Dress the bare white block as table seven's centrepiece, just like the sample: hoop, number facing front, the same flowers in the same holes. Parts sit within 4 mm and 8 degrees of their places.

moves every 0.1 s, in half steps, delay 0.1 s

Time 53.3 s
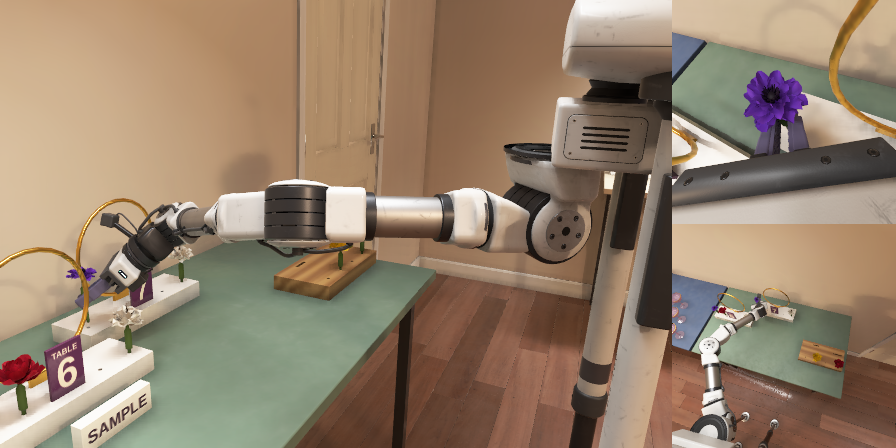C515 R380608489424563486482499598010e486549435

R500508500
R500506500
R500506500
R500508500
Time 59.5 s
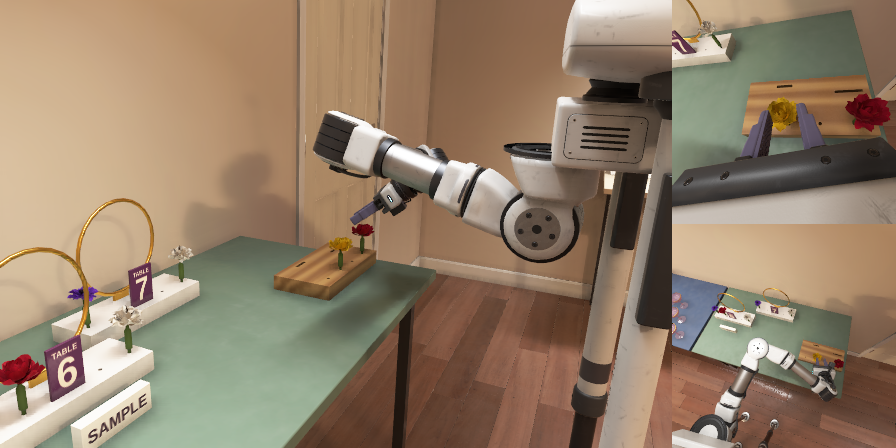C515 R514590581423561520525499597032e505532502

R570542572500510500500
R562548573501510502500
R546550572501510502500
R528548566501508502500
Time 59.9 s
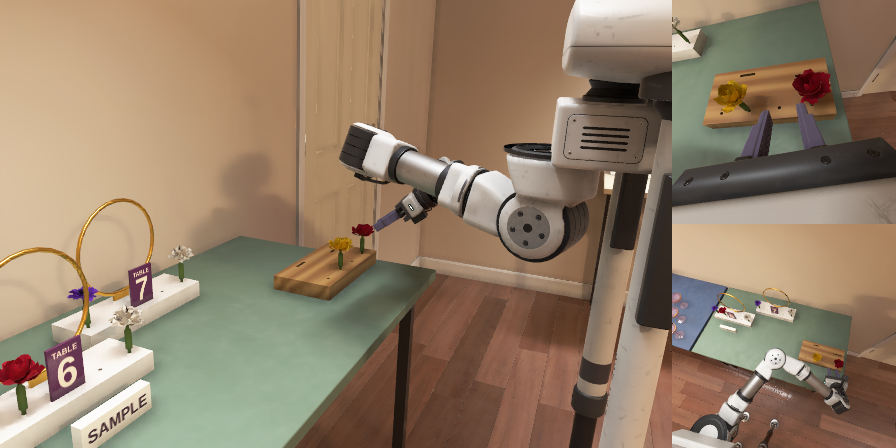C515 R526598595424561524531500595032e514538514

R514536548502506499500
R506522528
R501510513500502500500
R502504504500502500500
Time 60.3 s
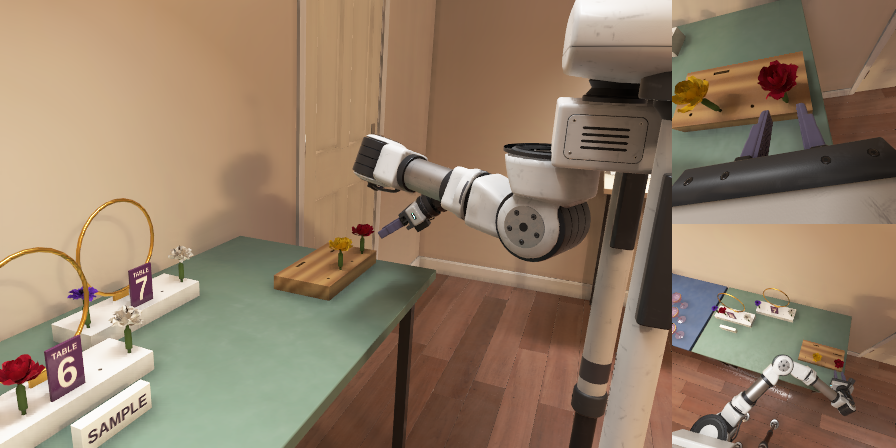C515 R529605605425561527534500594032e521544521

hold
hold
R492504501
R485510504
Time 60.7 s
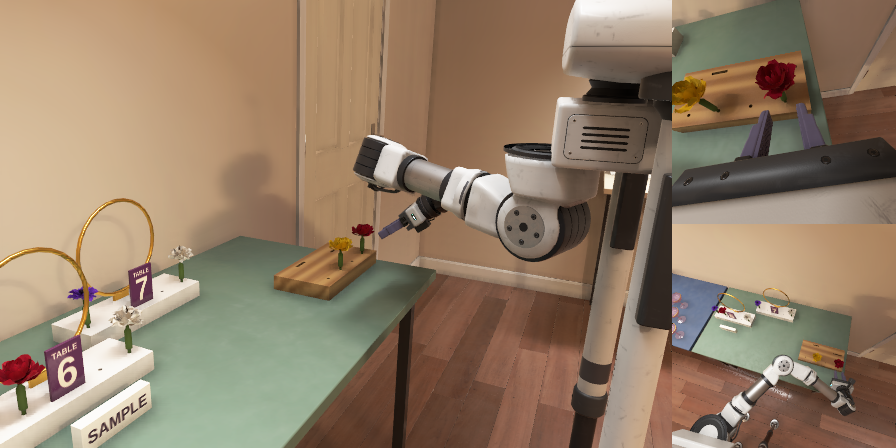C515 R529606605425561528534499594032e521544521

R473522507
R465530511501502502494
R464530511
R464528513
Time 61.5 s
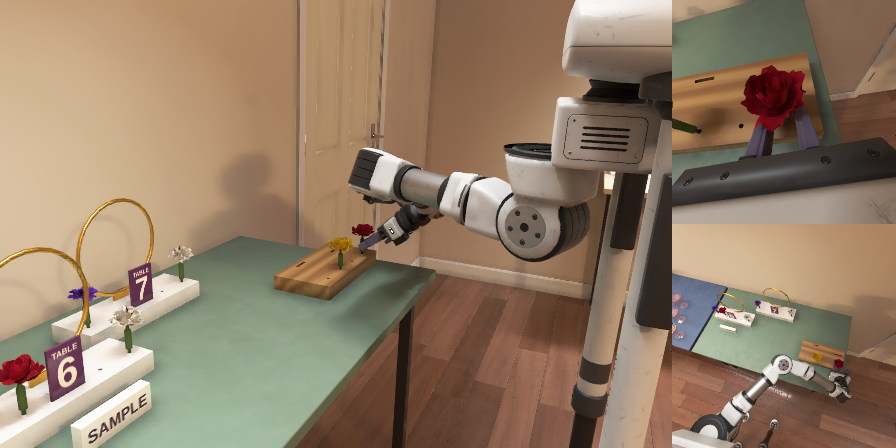C515 R516616609425560528535500594026e518550519

hold
R496502502
R500500500500500500474
R500500500
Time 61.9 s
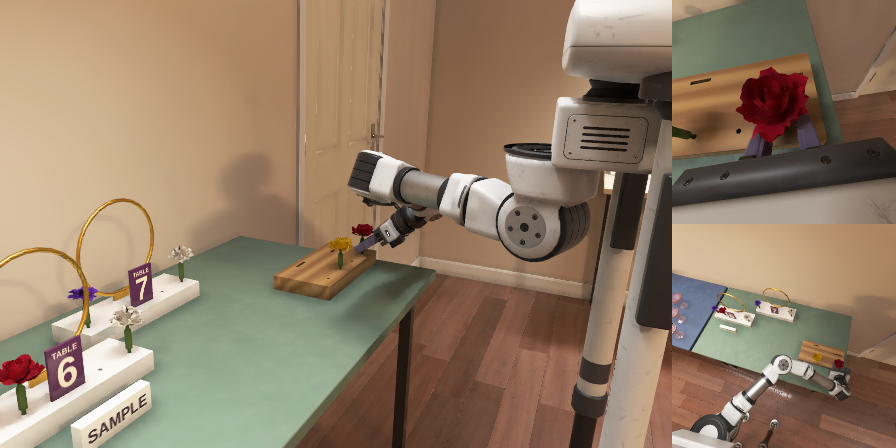C515 R514618610425560528535499594026e518551519

hold
hold
hold
hold
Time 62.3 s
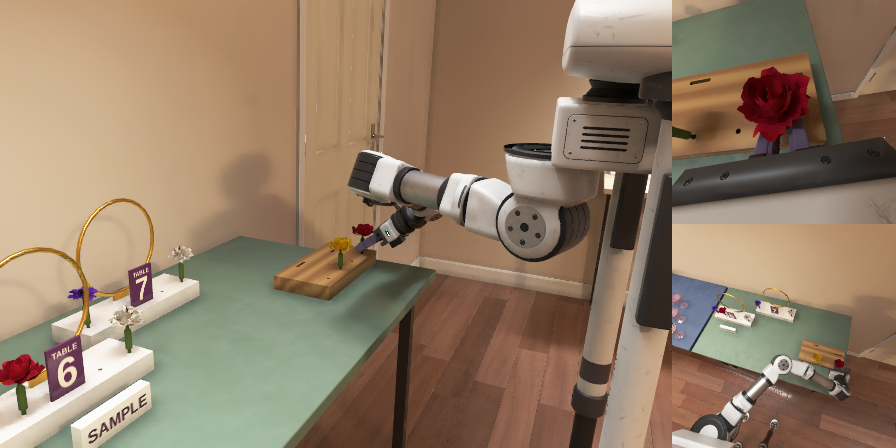C515 R514618610425560528535499594011e518551519

hold
hold
R500488500
R499474498
R499458498
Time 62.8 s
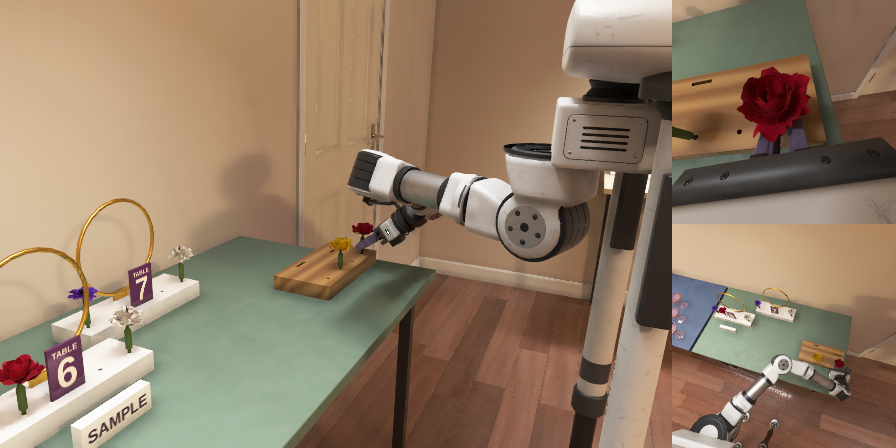C515 R514616610425560528535500594010e518551519

R496444495
R477434488
R456434478
R436440467e460450452
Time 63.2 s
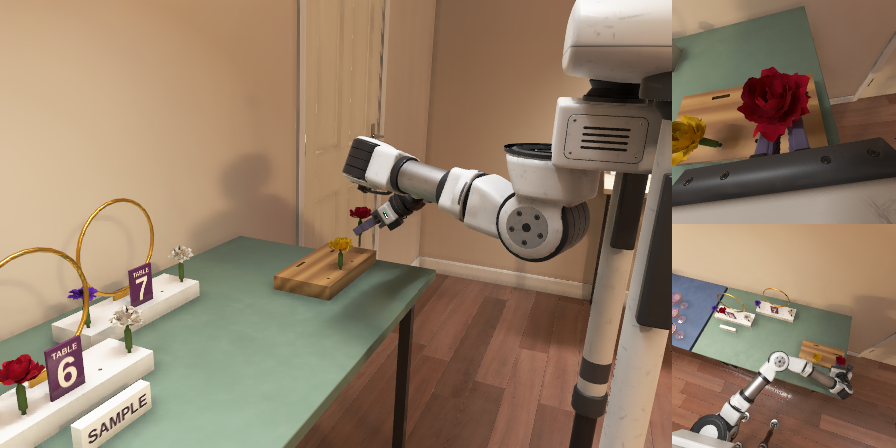C515 R511604608425560528535499594011e515545516

R423448457
R417460449
R415472443
R415482439
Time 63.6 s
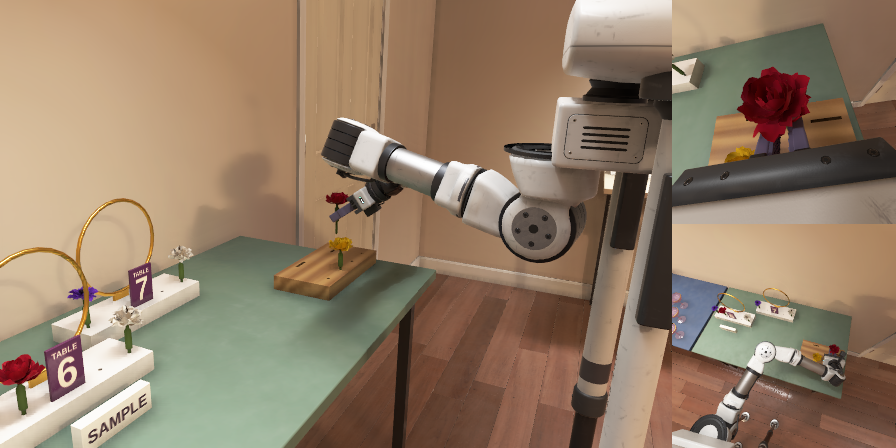C515 R492593596425560528535499594011e503534500

R418486435
R419492433
R421494432
R422496429499500498500
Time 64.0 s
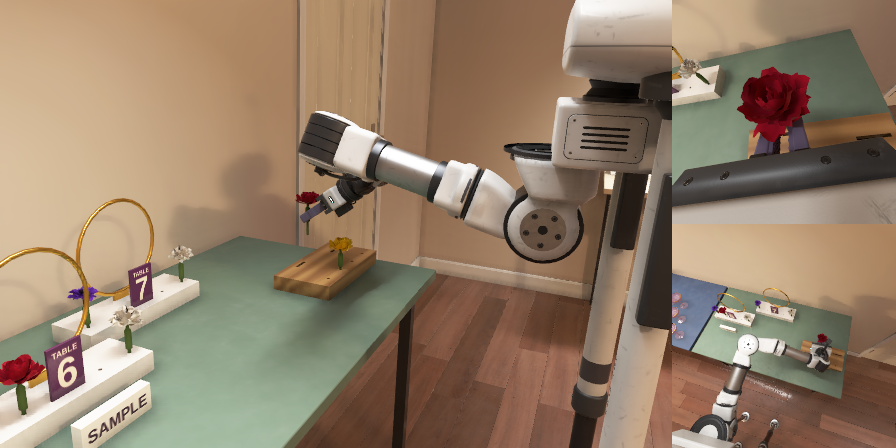C515 R476591583425560528535500594011e496531486

R422496429e478484418
R423496427e483482420
R425496426
R426496425
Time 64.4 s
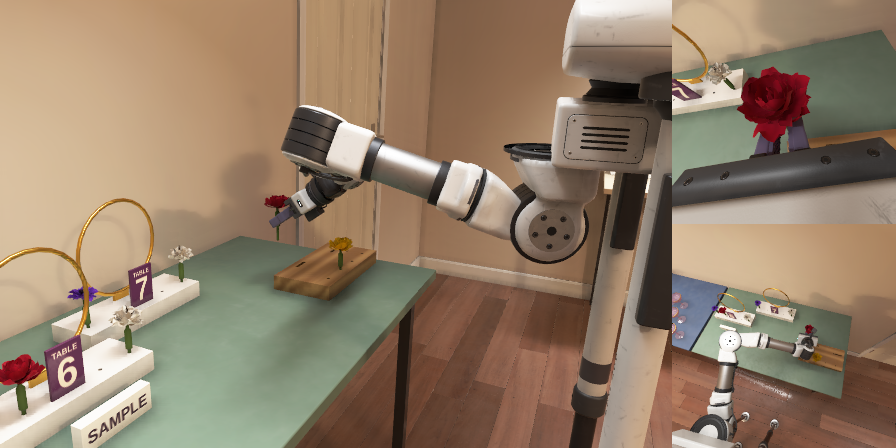C515 R459590567425560528535500594011e490528468

R426496425
R426494423e500490424
R426494423e503488427
R426494425e505492430
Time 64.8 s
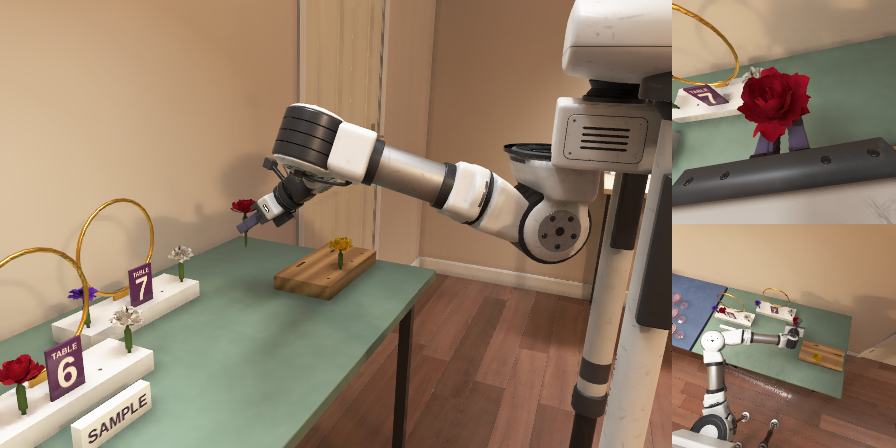C515 R441589548425560528535500594011e489525446

R426494425e507496434
R425496426e508498438
R423494427
R423496427
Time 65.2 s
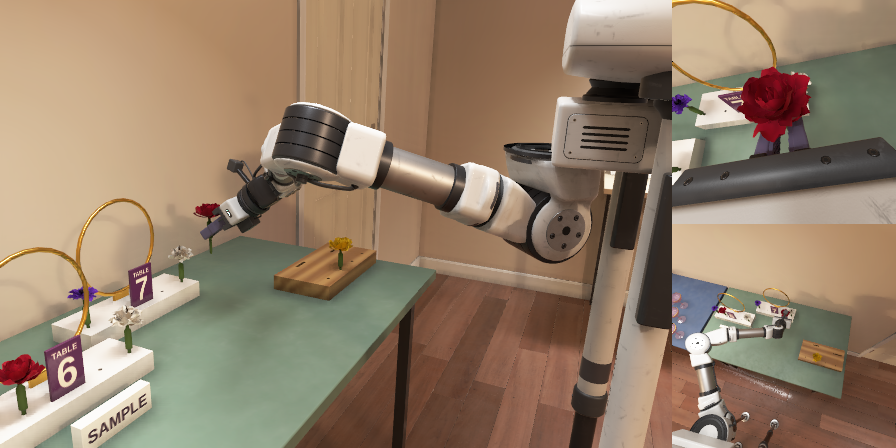C515 R426588534425560528535500594011e490525436

R423498427
R422500429e509502466
R420504430
R420510434
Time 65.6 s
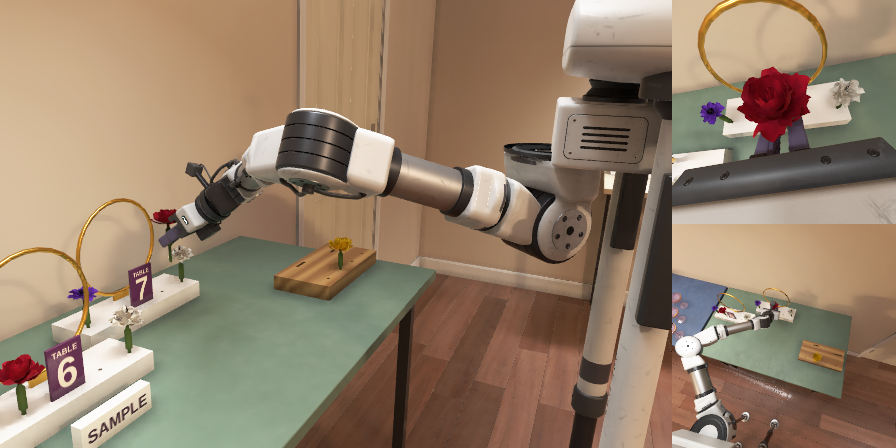C515 R409587518425560528535500594011e492526426

R419522439
R423540453498500501500
R432558468
R450568489e482550523
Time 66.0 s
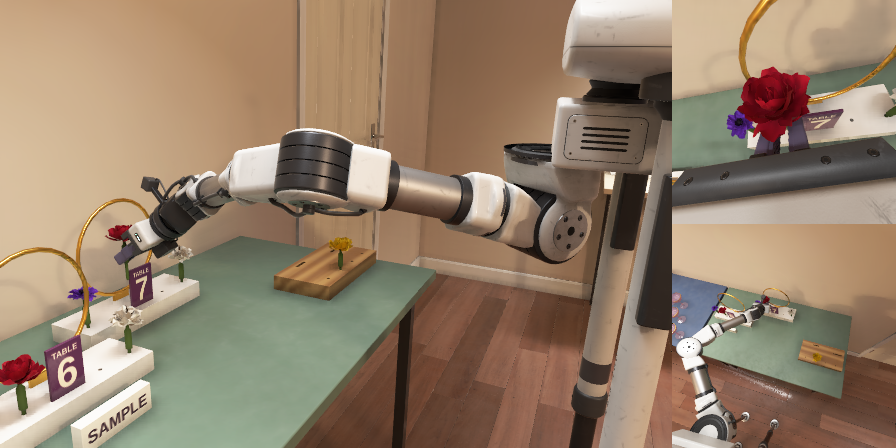C515 R392594505426561528535500594011e491532423

R468570501e486544523
R486554504e488536518
R497536503
R501516502
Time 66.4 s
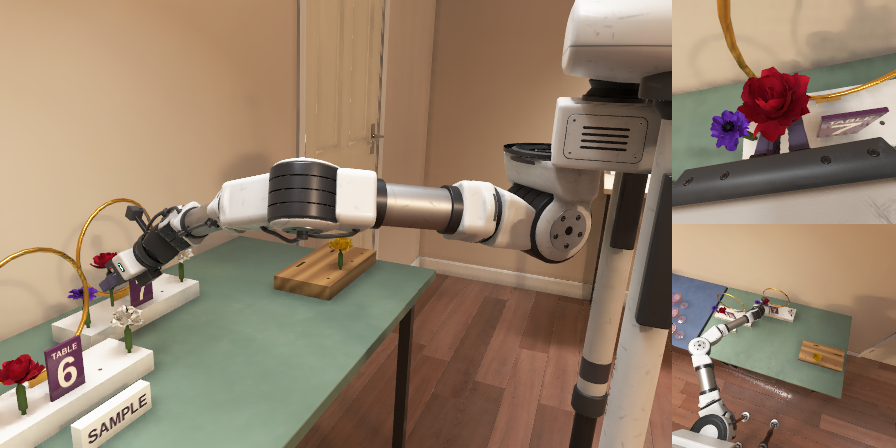C515 R386607505425561528535500594011e488541427

hold
hold
R503502501
R503504501
R503506501
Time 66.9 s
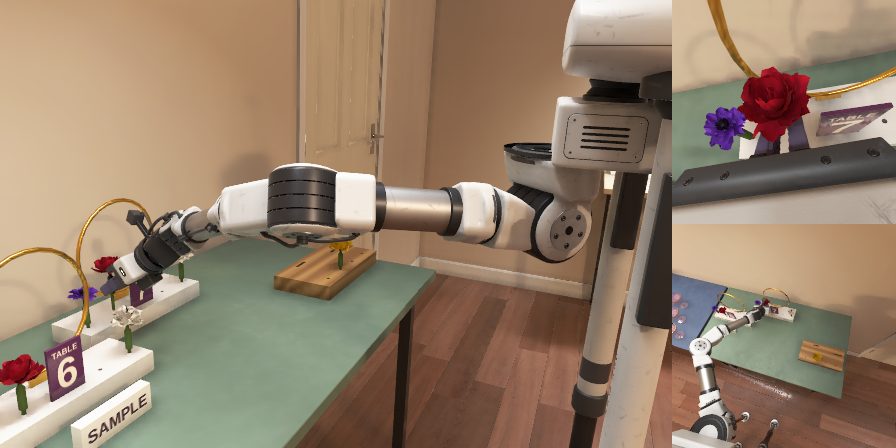C515 R386608505425560528535500594011e488543427

R501506502
R500506500
R500506500
R500508500
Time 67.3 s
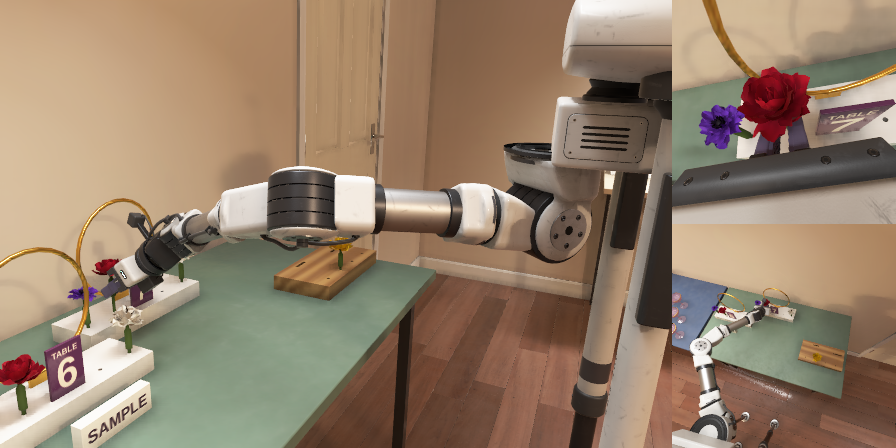C515 R386610505425561528535500594011e488544427

R500508500
R500508500
R500508500
R500508500
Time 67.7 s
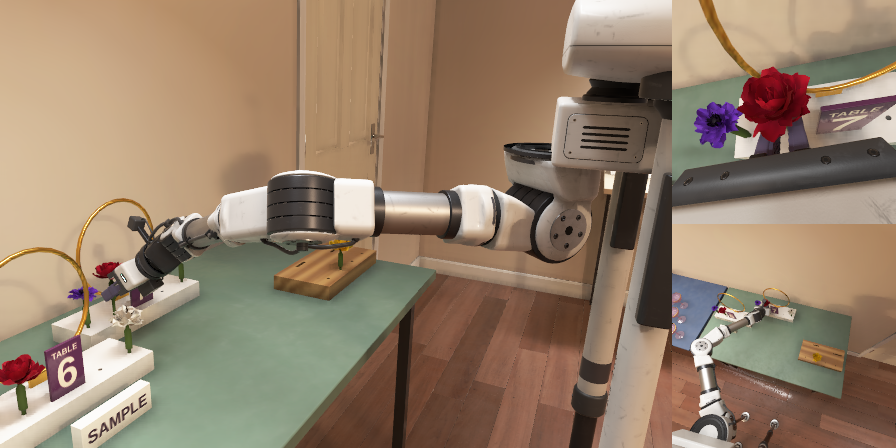C515 R386611505425560528535500594011e488545427

R500510500
R502512499
R500512500502500499500
R500510500
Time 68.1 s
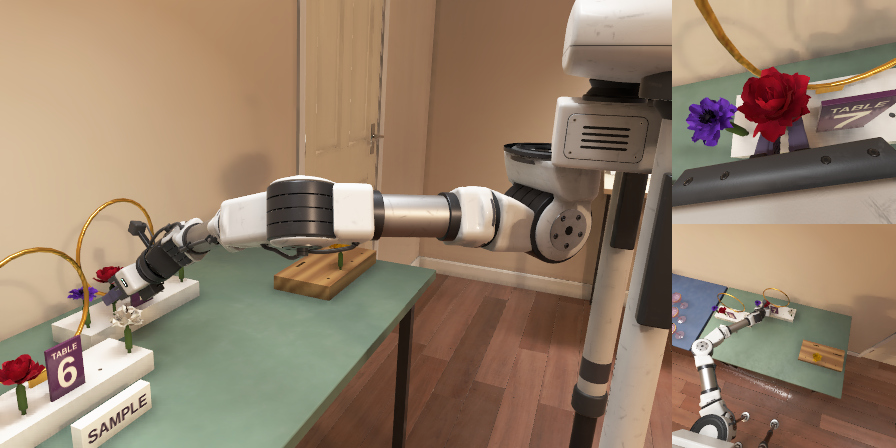C515 R386614505425560528535500594011e488547427

R500510500
R500510500
R500512500
R500510500
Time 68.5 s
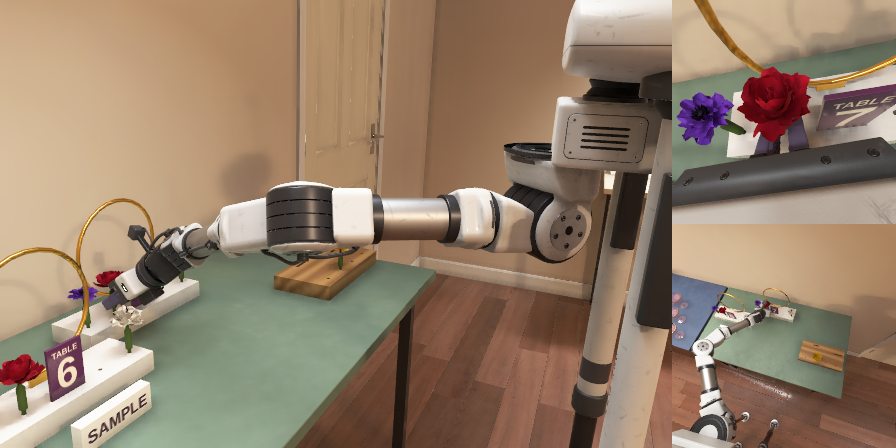C515 R386616505426561528535499594011e487549427

R500508500
R500506500
hold
hold
